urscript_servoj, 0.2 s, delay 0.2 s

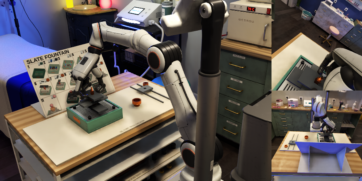R joints 4 25 68 -5 111 -128, 625 69 127, -6 -11 -99, 2 99 -11, 27, tips 24 33 156, 24 99 156, 9 64 89, -15 61 79, -31 59 72. Torso joints 350. Base. Camera -447 727 740, 68 -59 -43, -67 -74 -5
servoj([0.0616, 0.4401, 1.1862, -0.0945, 1.9362, -2.2281])
rq_move(204)
set_thumb([0.024, 0.033, 0.156])
set_index([0.024, 0.099, 0.156])
set_middle([0.009, 0.064, 0.089])
set_ring([-0.015, 0.061, 0.079])
set_little([-0.031, 0.059, 0.072])
set_torso([0.350])
set_base([0.000, 0.000, 0.0000])

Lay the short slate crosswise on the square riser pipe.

servoj([0.0624, 0.4369, 1.1995, -0.0863, 1.9212, -2.2274])
rq_move(202)
set_thumb([0.023, 0.032, 0.158])
set_index([0.024, 0.100, 0.156])
set_ring([-0.014, 0.061, 0.079])
set_little([-0.030, 0.059, 0.073])
